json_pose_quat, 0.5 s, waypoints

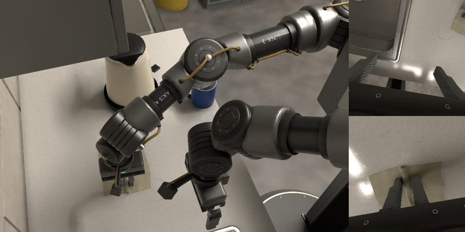R 676 -163 13, 0 0 -100, 100 -8 0, 20. L 526 17 204, 0 0 -100, 0 -100 0, 110. Camera 675 306 953, -17 -56 -81, -96 29 0
{"right": {"position": [0.676, -0.163, 0.013], "rotation": [0.001, 0.734, 0.679, 0.002], "gripper": 0.020}, "left": {"position": [0.526, 0.017, 0.204], "rotation": [0.000, 1.000, 0.000, 0.001], "gripper": 0.110}}

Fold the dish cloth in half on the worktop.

{"right": {"position": [0.676, -0.160, 0.010], "rotation": [-0.001, 0.728, 0.685, 0.000], "gripper": 0.005}, "left": {"position": [0.527, 0.016, 0.203], "rotation": [0.000, 1.000, 0.000, 0.000]}}
